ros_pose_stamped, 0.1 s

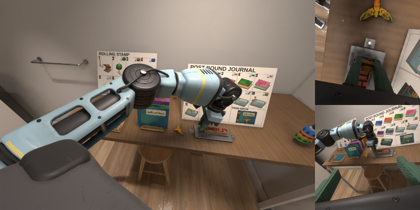R 296 -319 319, 62 73 -28, 71 -68 -21, 110. L 594 32 43, -6 16 -99, 93 37 0, 23. Base. Head 30 40. Camera 188 42 463, 67 38 -64, 50 -87 0
right_pose: {position: {x: 0.2957, y: -0.3187, z: 0.3193}, orientation: {x: -0.758, y: -0.255, z: -0.514, w: 0.310}}
right_gripper: {position: 0.1100}
left_pose: {position: {x: 0.5944, y: 0.0323, z: 0.0432}, orientation: {x: -0.561, y: -0.823, z: -0.050, w: 0.071}}
left_gripper: {position: 0.0234}
base: {forward: 0.0000, left: 0.0000, turn_left: 0.000}
head: {pan: 0.524, tilt: 0.695}

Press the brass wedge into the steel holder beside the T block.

right_pose: {position: {x: 0.2954, y: -0.3186, z: 0.3195}, orientation: {x: -0.758, y: -0.256, z: -0.514, w: 0.310}}
left_pose: {position: {x: 0.5942, y: 0.0319, z: 0.0436}, orientation: {x: -0.561, y: -0.823, z: -0.050, w: 0.070}}
left_gripper: {position: 0.0000}
base: {forward: 0.0000, left: 0.0002, turn_left: 0.000}
head: {pan: 0.523, tilt: 0.696}
